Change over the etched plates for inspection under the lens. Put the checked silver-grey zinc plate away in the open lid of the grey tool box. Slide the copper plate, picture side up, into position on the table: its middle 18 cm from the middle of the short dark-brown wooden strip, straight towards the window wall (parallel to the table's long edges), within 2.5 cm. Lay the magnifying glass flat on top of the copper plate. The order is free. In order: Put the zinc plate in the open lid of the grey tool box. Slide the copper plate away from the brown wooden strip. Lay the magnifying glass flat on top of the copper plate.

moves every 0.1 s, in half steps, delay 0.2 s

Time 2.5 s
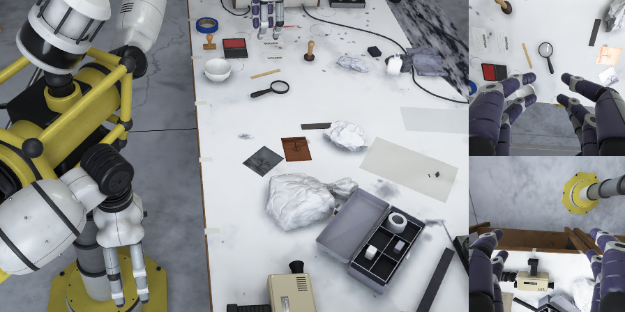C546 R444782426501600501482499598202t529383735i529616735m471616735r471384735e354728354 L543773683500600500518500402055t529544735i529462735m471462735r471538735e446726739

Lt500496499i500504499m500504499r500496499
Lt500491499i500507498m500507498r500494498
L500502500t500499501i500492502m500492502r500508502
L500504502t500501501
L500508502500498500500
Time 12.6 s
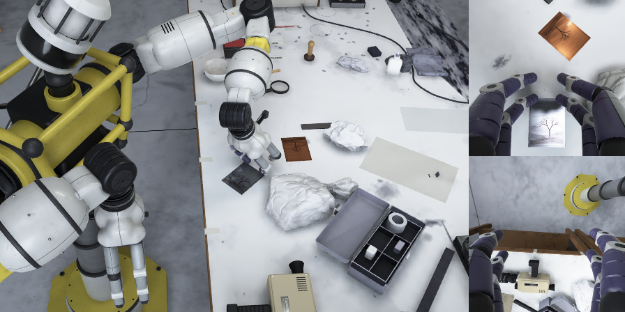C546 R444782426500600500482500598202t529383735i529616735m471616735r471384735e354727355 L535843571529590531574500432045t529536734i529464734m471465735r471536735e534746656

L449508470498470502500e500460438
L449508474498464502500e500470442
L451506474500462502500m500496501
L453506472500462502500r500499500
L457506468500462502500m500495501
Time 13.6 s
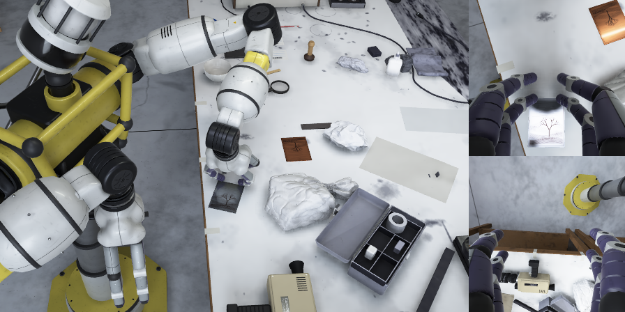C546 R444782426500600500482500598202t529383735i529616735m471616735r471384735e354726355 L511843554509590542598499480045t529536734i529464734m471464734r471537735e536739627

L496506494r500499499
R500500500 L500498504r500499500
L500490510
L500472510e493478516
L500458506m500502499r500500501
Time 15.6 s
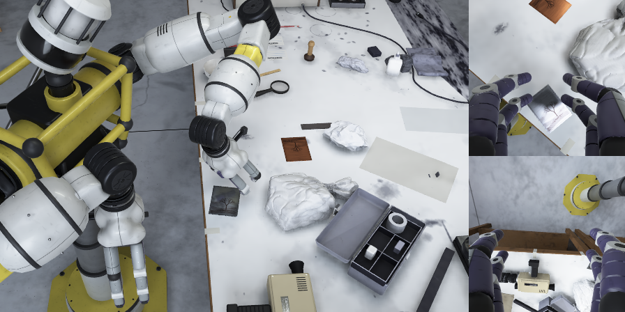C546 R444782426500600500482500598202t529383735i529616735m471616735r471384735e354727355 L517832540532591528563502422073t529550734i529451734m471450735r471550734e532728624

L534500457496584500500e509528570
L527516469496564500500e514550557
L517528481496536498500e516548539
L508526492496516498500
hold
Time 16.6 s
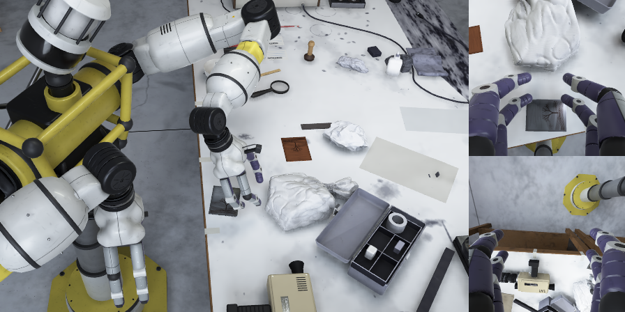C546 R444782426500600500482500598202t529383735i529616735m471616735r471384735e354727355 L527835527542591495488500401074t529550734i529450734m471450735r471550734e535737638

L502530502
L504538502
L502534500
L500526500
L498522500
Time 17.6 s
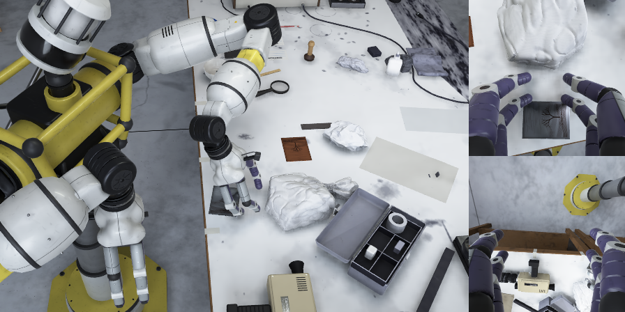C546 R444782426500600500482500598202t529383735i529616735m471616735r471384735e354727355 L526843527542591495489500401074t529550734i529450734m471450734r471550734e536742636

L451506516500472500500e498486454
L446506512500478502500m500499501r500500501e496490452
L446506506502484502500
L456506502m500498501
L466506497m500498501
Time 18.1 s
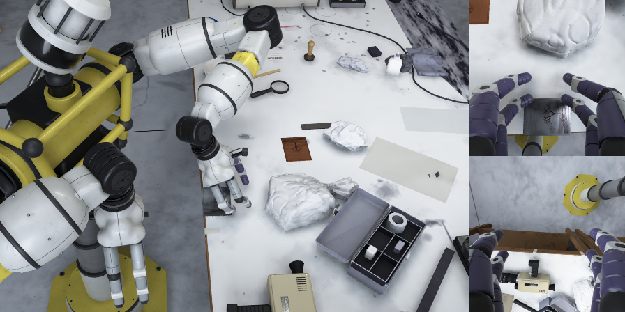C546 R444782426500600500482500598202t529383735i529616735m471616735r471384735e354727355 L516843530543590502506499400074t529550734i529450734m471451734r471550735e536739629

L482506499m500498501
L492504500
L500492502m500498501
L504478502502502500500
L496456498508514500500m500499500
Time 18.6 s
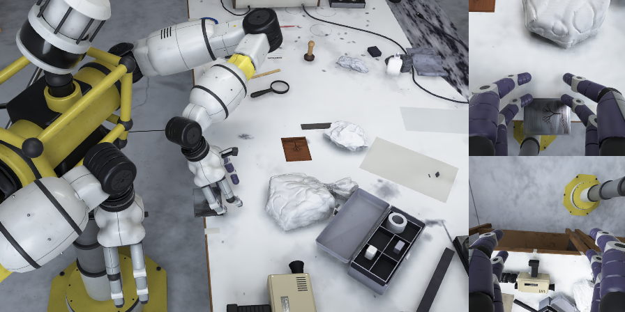C546 R444782426500600500482500598202t529383735i529616735m471616735r471384735e354727355 L509843530542591504510500400074t529550734i529450734m471451735r471550735e535738623

L480448495516530499500m500501499
L462464492528552499500r500500499e484462463
L450490490538566498500e485472437
L445506488544574498500e483478419
L445508488542574498500e483480425
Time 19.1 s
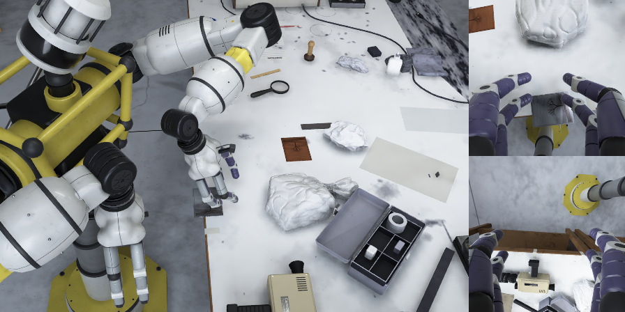C546 R444782426500600500482500598202t529383735i529616735m471616735r471384735e354727355 L505834530543590505489510401074t529550734i529450734m471450735r471550735e533732621

L445508488542574498500e481482425
L446506490540574498500e481486431
L446508490540574500500e479490433
L448508490538570500500e480492439
L456506492532558501500
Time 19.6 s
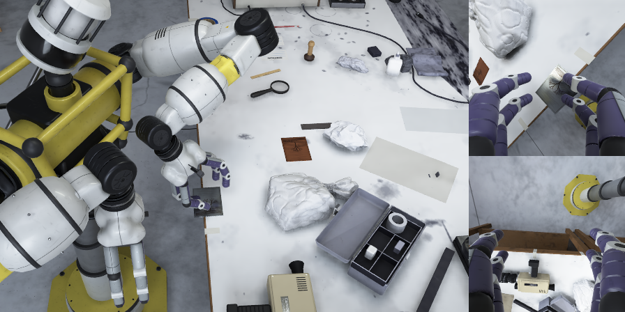C546 R444782426500600500482500598202t529383735i529616735m471616735r471384735e354726355 L490836527550586507428546448074t529550734i529450734m471450734r471550734e527726597

L466504493524544501500
L482502497514524501500
hold
hold
hold
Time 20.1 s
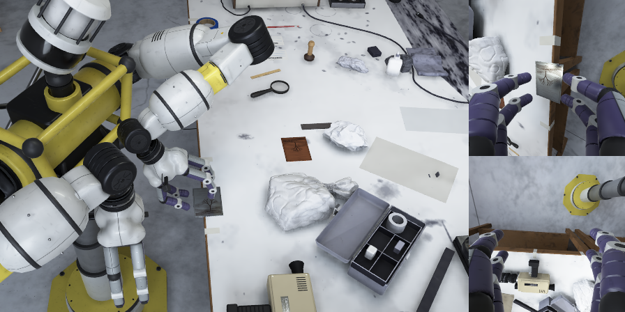C546 R444782426500600500482500598202t529383735i529616735m471616735r471384735e354727355 L481837525554584505416554493074t529550734i529450734m471450734r471550734e524725588

hold
hold
L498518498t500489500i500511500m500512500r500489500
L496536496
L494548494500498500500t500490500i500511500r500489500
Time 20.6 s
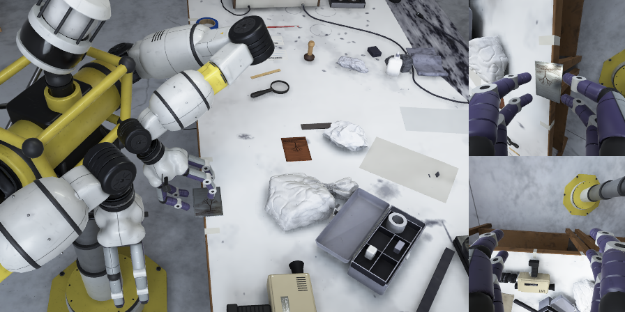C546 R444782426500600500482500598202t529383735i529616735m471616735r471384735e354727355 L481837525553585505416553491073t529550734i529450734m471450734r471550734e524726588

L494546494t500496499i500507499m500507499r500493499
L496544498t500498500i500502500m500501500r500498500
L504538500t500495499i500507499m500507499r500494499
L514524501t500501501i500499501m500499501r500501501
L524508503t500501501r500501501
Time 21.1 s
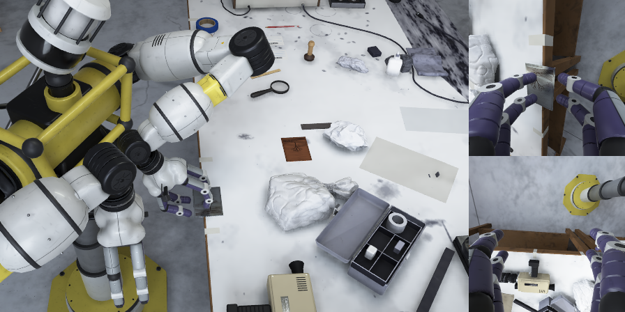C546 R444782426500600500482500598202t529383735i529616735m471616735r471384735e354727355 L480849524553585506416553490048t529537734i529463734m471463734r471537734e525734582

L528498505e511494534
L530498505m500498500e509492534
L528498503
L526498503
L516498501
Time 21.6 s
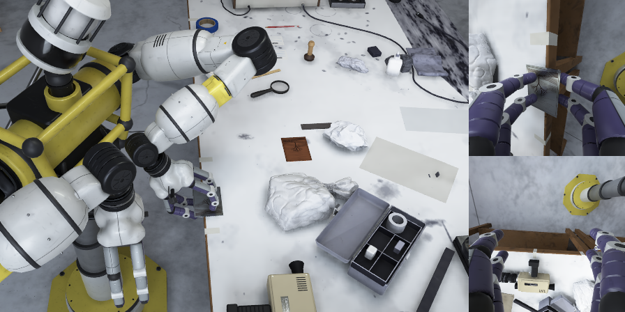C546 R444782426500600500482500598202t529383735i529616735m471616735r471384735e354727355 L486851525553585506416553491049t529538735i529463735m471463735r471537735e527734587

hold
hold
Lt500499499
L500498500i500505500m500505500r500495500
L500490500t500499500
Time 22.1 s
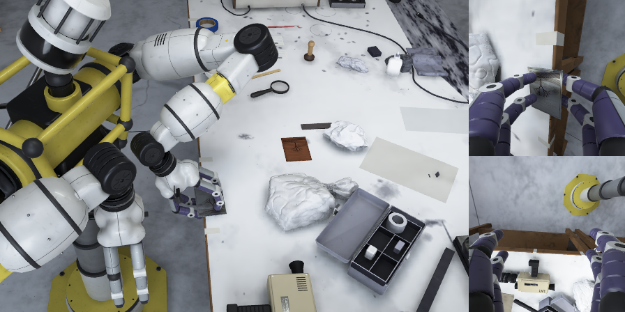C546 R444782426500600500482500598202t529383735i529616735m471616735r471384735e354727355 L489850525553585506416553491049t529538735i529463735m471462735r471537735e528734590

L498480500t500500501i500505500m500505500r500495500
L498476500t500501500i500505500m500505500r500499500
L498476500i500505500m500505500
L500476500i500505500m500505500
L502476500i500505500m500505500
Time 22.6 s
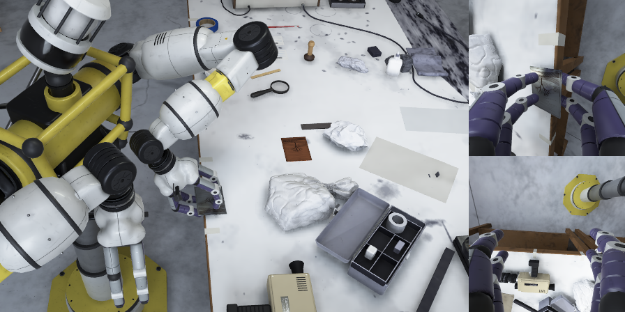C546 R444782426500600500482500598202t529383735i529616735m471616735r471384735e354727355 L489847525553585506416553491043t529538735i529469735m471469735r471533735e528731592

L504476500i500505500m500505500
L504478500i500505500m500505500
L506478500i500505500m500505500
L508478500i500505500m500505500
L510478502i500505500m500505500
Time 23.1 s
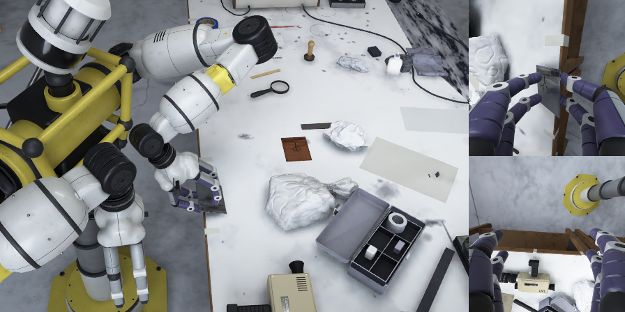C546 R444782426500600500482500598202t529383735i529616735m471616735r471384735e354727355 L490841525553585506416553491037t529539734i529476735m471476735r471534735e527729594

L510480502i500505500m500505500
L508484502i500505500m500505500
L506488500i500506500m500505500
L504492500i500506500m500505500
L504494500i500506500m500505500
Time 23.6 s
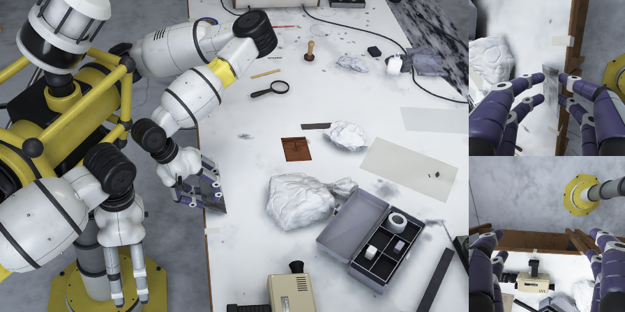C546 R444782426500600500482500598202t529383735i529616735m471616735r471384735e354727355 L492836525552585506416553490029t529538734i529484735m471483735r471534735e527726599

L504492500i500505500m500505500
L504492500t500496499i500505497m500505497r500493498
Lt500488497i500515492m500514493r500482494
Lt500481494i500523487m500523488r500472490
L498500500t500483494i500522488m500522488r500474490
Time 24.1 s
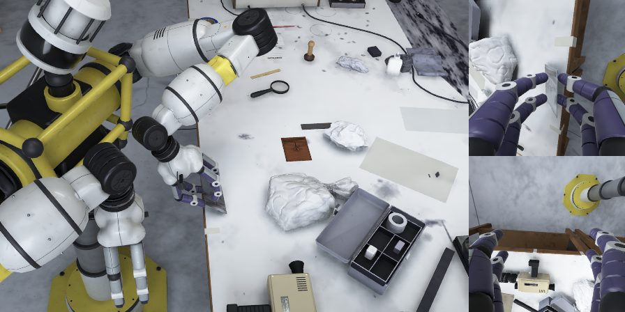C546 R444782426500600500482500598202t529383735i529616735m471616735r471384735e354727355 L493834525553585506416553491018t529537734i529492733m471491733r471531734e527725600

Lt500487496i500517492m500519491r500478492
Lm500519491
hold
Lr500478491
hold
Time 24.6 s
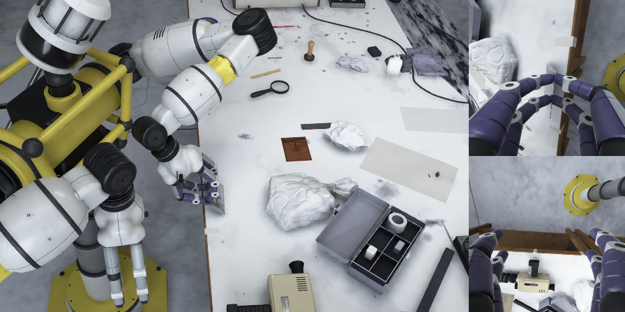C546 R444782426500600500482500598202t529383735i529616735m471616735r471384735e354727355 L493834525553585506416553490000t529525731i529504728m471500730r471521731e527725600

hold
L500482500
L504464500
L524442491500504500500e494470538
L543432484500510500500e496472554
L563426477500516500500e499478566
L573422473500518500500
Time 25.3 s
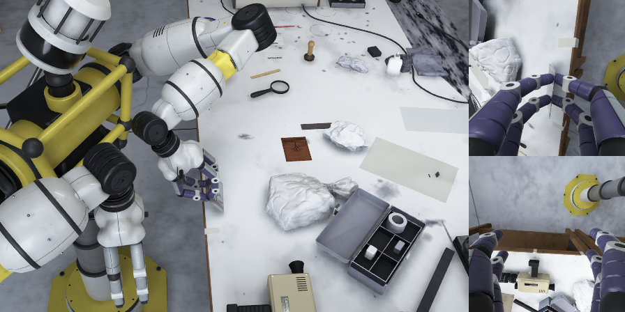C546 R444782426500600500482500598202t529383735i529616735m471616735r471384735e354727355 L496825524553585504416553492000t529525731i529504728m471500730r471521732e526720607

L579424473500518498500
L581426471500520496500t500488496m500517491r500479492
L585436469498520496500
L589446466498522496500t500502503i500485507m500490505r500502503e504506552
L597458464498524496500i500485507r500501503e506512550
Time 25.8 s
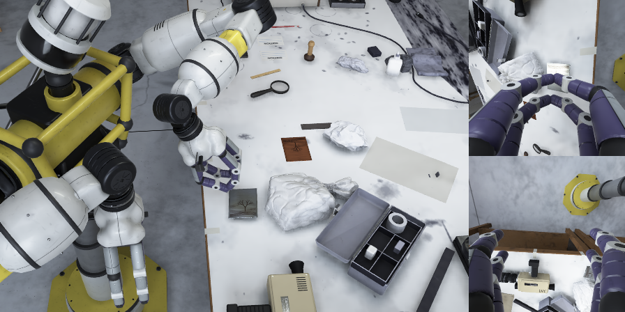C546 R444782426500600500482500598202t529383735i529616735m471616735r471384735e354727355 L513807518552585497415552506000t529524731i529506727m471501729r471519731e527719621

L601468464498524496500t500500502r500500502e510520546
L607482462496526496500t500497501r500497501e514530541
L605494462496526496500t500496500r500495500e516534537
L607500462496528494500t500495500r500495500e515538531
L605500462496528494500t500495500r500495500e515538527
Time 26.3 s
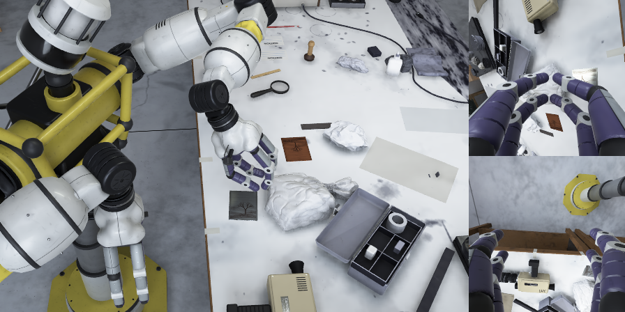C546 R444782426500600500482500598202t529383735i529616735m471616735r471384735e354727355 L538797508550586487417551523007t529525734i529492734m471492734r471520734e529723632

L609502462496528494500t500496500r500495500e515538521
L609502462496526496500t500495500r500495500e515538515
L607506462496524496500t500495500r500494499e514538507
L604510460496524496500r500495499e514538499
L597518462498520500500t500495500e513536485
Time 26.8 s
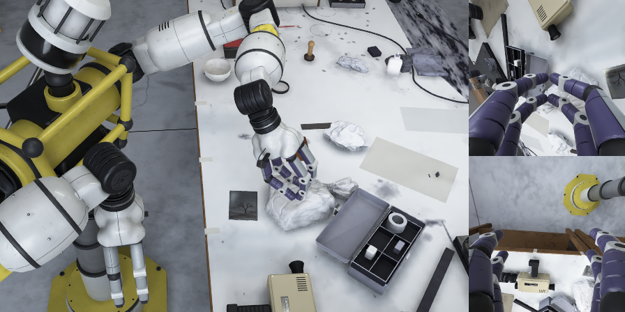C546 R444782426500600500482500598202t529383735i529616735m471616735r471384735e354727355 L568797497545586474426552544000t529516734i529491734m471490735r471514735e534733636

L593528464500514502500t500495500e513534469
L587538465502510504500t500498499i500503499m500503499r500496498e512532455
L577546467504506506500t500491496i500515494m500515494r500484494e510530444
L565544471506504506500t500484492i500525488m500525488r500473488
L549536478504502504500t500479490i500530484m500531484r500468484
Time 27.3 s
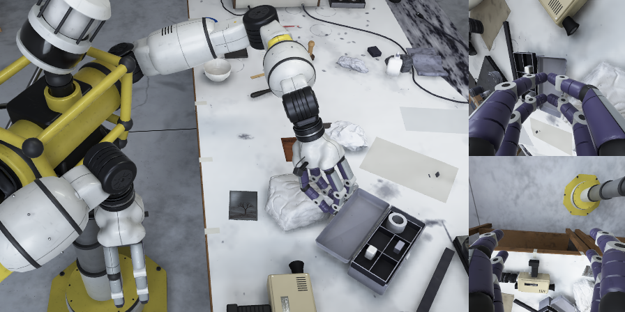C546 R444782426500600500482500598202t529383735i529616735m471616735r471384735e354727355 L591803488535589471431546556000t529512735i529490735m471490735r471512735e537742625

L527522487t500480490
hold
hold
hold
hold
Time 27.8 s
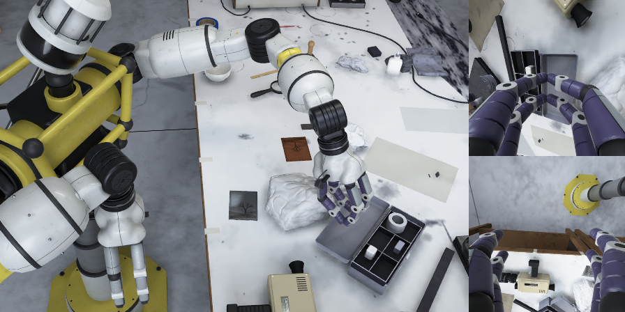C546 R444782426500600500482500598202t529383735i529616735m471616735r471384735e354727355 L600809484532591473430542558000t529511734i529492734m471491735r471510735e537745619

hold
L480498513496478504500t500482491i500528486m500529485r500471485
L459498526490458510500t500495495i500512492m500513491r500486491
L439498538484442511500t500512499i500482499m500483499r500516499
L434500547482434511500t500532501i500468501m500470500r500530500
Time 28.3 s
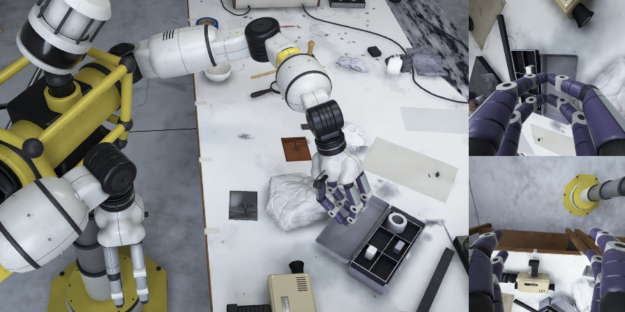C546 R444782426500600500482500598202t529383735i529616735m471616735r471384735e354727355 L597809486533591474424542550000t529511734i529492734m471491735r471510735e537743621

L432502547480430513500t500530502i500469502m500471502
L432500545478430513500t500527502i500470502m500471502r500529502e493478534
L428500547478428513500t500512500
L428500547480430513500r500510500
L430502547480430513500
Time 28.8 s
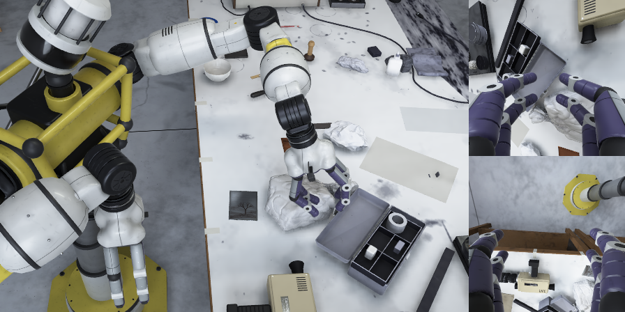C546 R444782426500600500482500598202t529383735i529616735m471616735r471384735e354727355 L582809496540589478408540495057t529544735i529461734m471461735r471540735e536740632

L430504547480426513500
L428502549480426513500e492480504
L426500549480424513500e492478502
L424500551478422513500e492480500
L424504551480422513500e496488500
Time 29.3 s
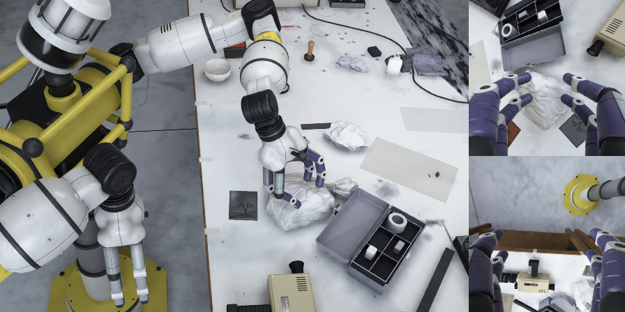C546 R444782426500600500482500598202t529383735i529616735m471616735r471384735e354727355 L562808510545588487436522427074t529550735i529450735m471451735r471549735e534735639

L424514551478422513500e496490498
L434528545482432509500
L459550528492458506500
L482566511500482506500
L496568500
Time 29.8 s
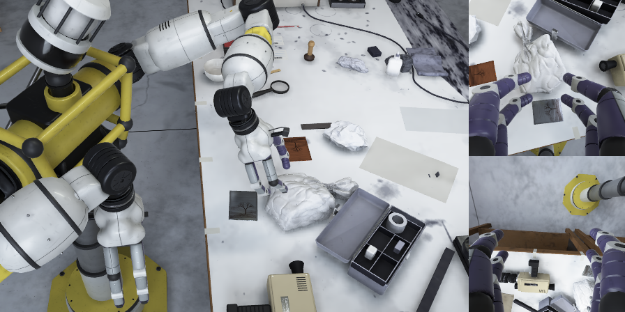C546 R444782426500600500482500598202t529383735i529616735m471616735r471384735e354727355 L544812523544590497494499400074t529550735i529450735m471451735r471549735e533734641

L500554500
L500528500
hold
hold
Lt500504500i500495500
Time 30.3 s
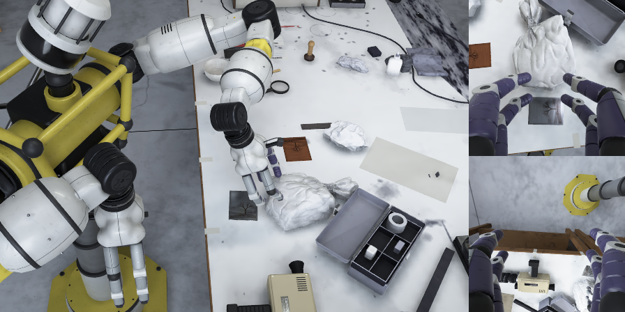C546 R444782426500600500482500598202t529383735i529616735m471616735r471384735e354727355 L543825524543591499498500400074t529550735i529450735m471451735r471549735e535739638

Lt500519501i500488501
Li500488501
Lt500519500i500488501
Lt500519499i500487500
Lt500519499i500487500
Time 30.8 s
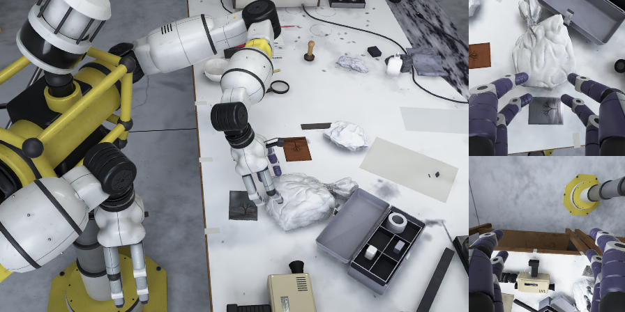C546 R444782426500600500482500598202t529383735i529616735m471616735r471384735e354727355 L543825524542591499498500400102t529567735i529439736m471451735r471549735e535739639

Lt500519498i500487500
Lt500519497i500487500
Lt500518496i500487499
Lt500514497i500487499
Lt500509499i500487499
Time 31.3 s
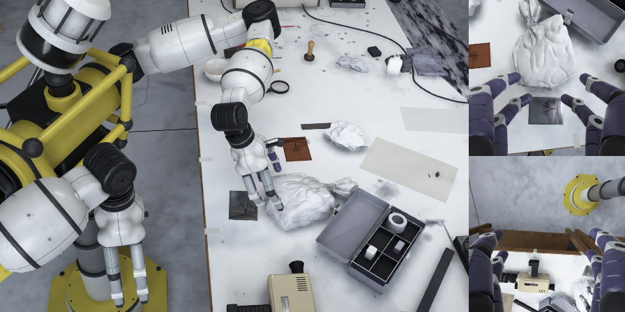C546 R444782426500600500482500598202t529383735i529616735m471616735r471384735e354727355 L543825524542591499498500400150t529597733i529420736m471451735r471549735e535739639

Lt500506500i500487498
Lt500506500i500487498
Lt500493505i500496501
Lt500492505i500504503
Lt500492505i500504503
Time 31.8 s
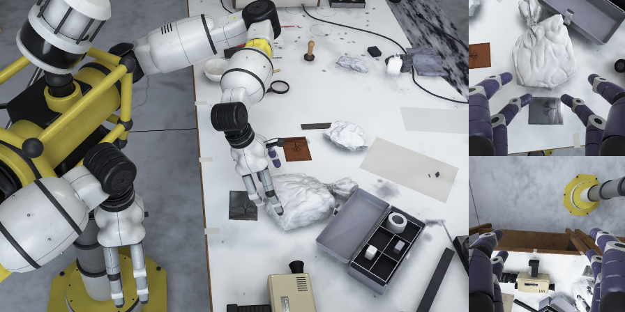C546 R444782426500600500482500598202t529383735i529616735m471616735r471384735e354727355 L543825524542591499498500400184t529611731i529401734m471451735r471549735e535739639

Lt500495504i500500502
Lt500498503
Lt500501501i500496500
Lt500506500i500495500
Lt500507499i500495500
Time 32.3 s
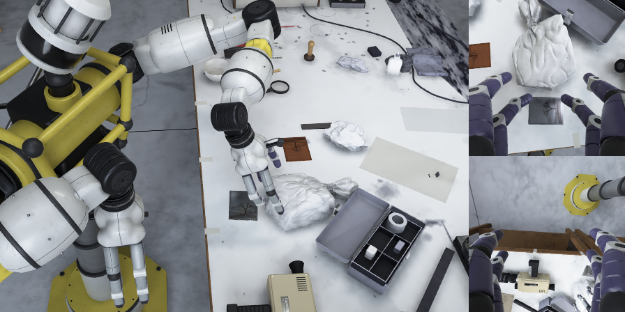C546 R444782426500600500482500598202t529383735i529616735m471616735r471384735e354727355 L543825524542591499498500400173t529601738i529402737m471451735r471549735e535739638

Lt500507499i500495500
Lt500508498i500495499
Lt500507498i500495499
Lt500507498i500495499
Lt500506499
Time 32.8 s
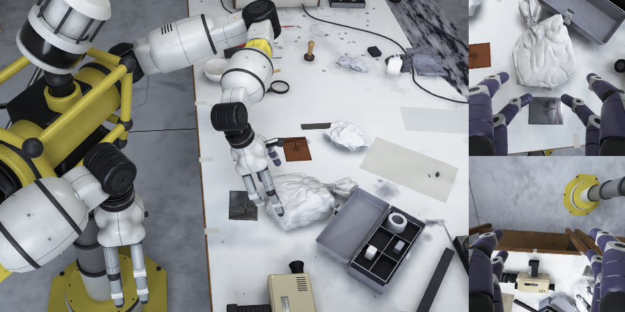C546 R444782426500600500482500598202t529383735i529616735m471616735r471384735e354727355 L543825524542591499498500400192t529612736i529394736m471451735r471549735e535739639

L498502500500500498500t500505499i500496500
L492512504499500486500t500506499i500496500
L486524511499500472500t500507497i500496499e497488480
L484536513499500468500i500495499
L486542509499502472500
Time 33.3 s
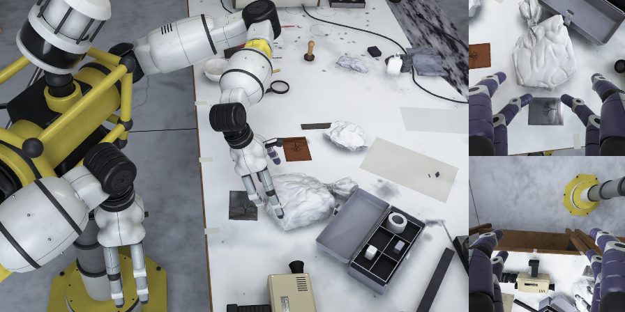C546 R444782426500600500482500598202t529383735i529616735m471616735r471384735e354727355 L542825524545589499498500400201t529620735i529388736m471451735r471549735e535739638

L492546504501502482500
L496546502
L498542500t500499501
L498538500
L500532500500500502500
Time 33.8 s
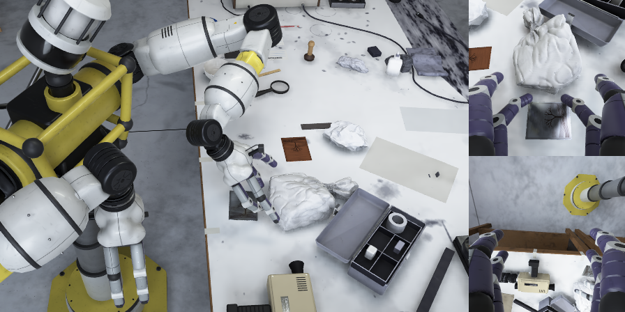C546 R444782426500600500482500598202t529383735i529616735m471616735r471384735e354727355 L541836526562578498497500400201t529626732i529383735m471451735r471549735e537742631

L498526500e502508494
L490514502500498500500
L476506505500496500500
L460506508500486502500
L446506508500478502500
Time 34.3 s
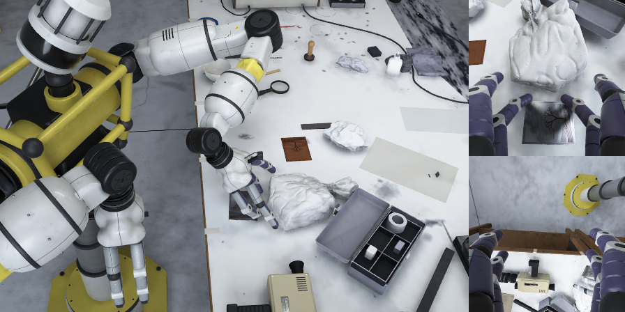C546 R444782426500600500482500598202t529383735i529616735m471616735r471384735e354727355 L539842526562578499499500400201t529625733i529383735m471451735r471549734e537744628

L436506503500480500500
L430506497e493490436
L428506495e481458435
L426506493e477452435
L428506491e482472439
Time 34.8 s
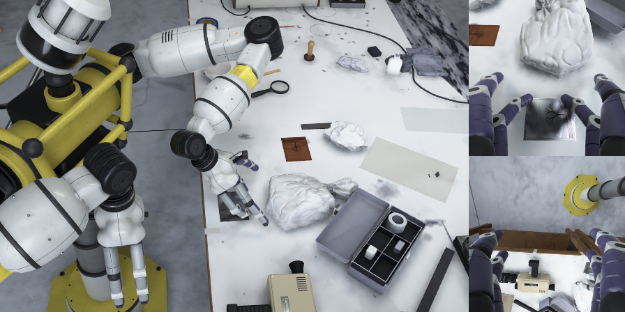C546 R444782426500600500482500598202t529383735i529616735m471616735r471384735e354727355 L525842527562578506510500401201t529625733i529383735m471452734r471549735e535740614

L432506493e480470445
L444506496e474456453
L458506498e479466465
L476506499e491488484
hold
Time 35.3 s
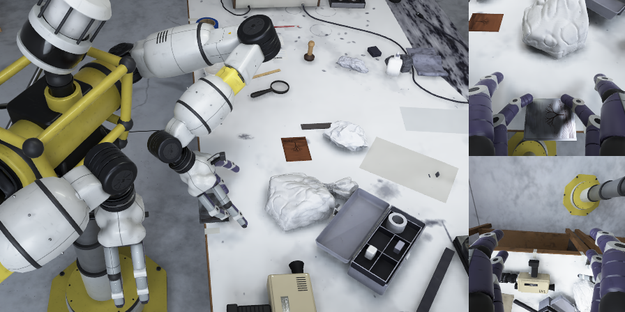C546 R444782426500600500482500598202t529383735i529616735m471616735r471384735e354727355 L509842525563578506510500401201t529625733i529383735m471451734r471549735e529730599

hold
L498506500
hold
L500498500500500502500t500480502i500512500
L504484502
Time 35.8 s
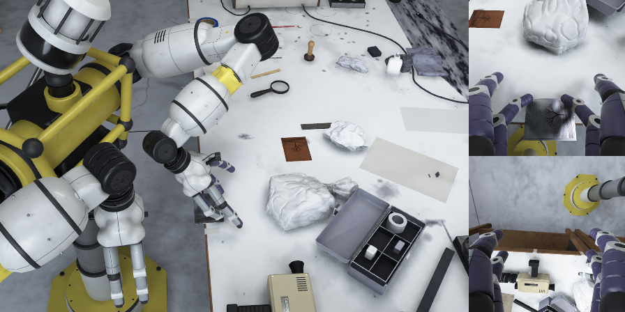C546 R444782426500600500482500598202t529383735i529616735m471616735r471384735e354727355 L507842525562578506510500401201t529625733i529383735m471451734r471549735e529730599

L502464500504506502500t500480500i500511499
L492442496512516504500t500480499i500510499
L476448493524534505500t500477500i500511500
L462478490536554507500t500477500i500512500e483470487
L455504488546566508500t500480500i500512500
